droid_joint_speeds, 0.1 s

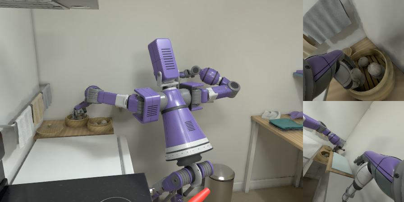R joints -63 76 128 140 126 -47 -8, 353 -198 294, 31 35 -88, 59 66 47, 96, tips 15 -12 123, 21 106 124, 4 106 125, -13 107 122. L joints 128 46 -111 72 -121 88 -73, 624 423 53, 1 8 -100, -22 -97 -8, 34, tips 14 -21 124, 24 -70 125, 7 -70 125, -10 -41 60. Torso joints 367. Base. Camera -1124 892 724, 81 -51 -29, -53 -85 2

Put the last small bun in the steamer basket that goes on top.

[0.00, 0.00, 0.00, 0.00, 0.00, 0.00, 0.00, 0.00, 0.000, 0.000, 0.000, 0.000, 0.000, 0.000, 0.000, 0.000, 0.000, 0.000, 0.000, 0.000, -0.06, -0.01, -0.01, -0.02, -0.02, -0.04, 0.04, 0.80, 0.000, 0.000, 0.000, 0.000, 0.000, 0.000, 0.000, 0.000, 0.000, 0.000, 0.000, 0.000, 0.000, 0.000, 0.000, 0.00]
